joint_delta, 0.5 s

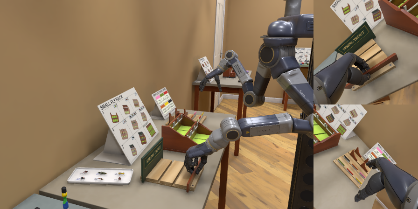R joints 21 20 14 115 24 -108 -38, 422 -320 218, 0 0 -100, 96 27 0, 96, tips 15 -12 123, 21 106 124, 4 106 125, -13 107 122, -28 104 102. L joints -40 -39 59 102 50 -43 -25, 338 389 37, 7 0 -100, -100 -1 -7, 3, tips 15 -37 124, 24 -55 125, 5 -55 126, -10 -42 56, -22 -41 51. Torso joints 721. Base. Camera 112 1344 576, 37 -89 -26, -93 -38 0

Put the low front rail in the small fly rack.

R500499500500500501499500t500500500 L445426506541504519592497t502481493i498509497m500511495r500500500l500500499 B500500500
